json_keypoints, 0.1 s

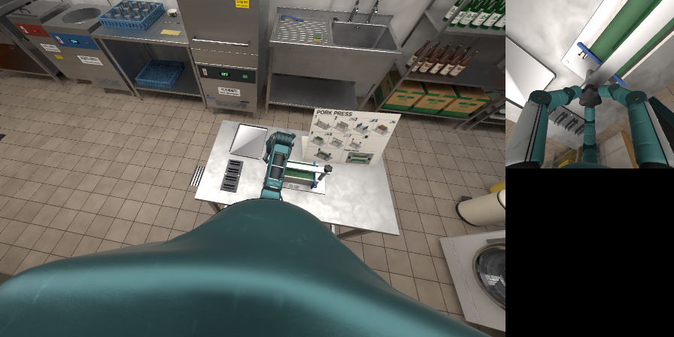R 557 -14 143, 0 1 -100, -98 -18 0, 31, tips 0 -23 151, 20 12 152, -21 12 152. Base. Camera 95 11 865, 47 8 -88, 17 -99 0
{"arm": {"points": [557.5, -14.6, 263.2, 582.2, -9.5, 143.2, 532.5, -18.6, 143.2], "thumb": [0.0, -23.1, 151.4], "index": [20.4, 11.8, 152.1], "middle": [-20.8, 12.0, 152.1]}, "base": [0.0, 0.0, 0.000]}

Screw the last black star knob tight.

{"arm": {"points": [557.4, -13.8, 264.0, 580.2, -9.0, 144.0, 534.2, -17.6, 144.1], "thumb": [0.0, -24.2, 151.4], "index": [21.4, 11.8, 152.1], "middle": [-21.8, 12.0, 152.1]}, "base": [-0.1, 0.0, 0.000]}
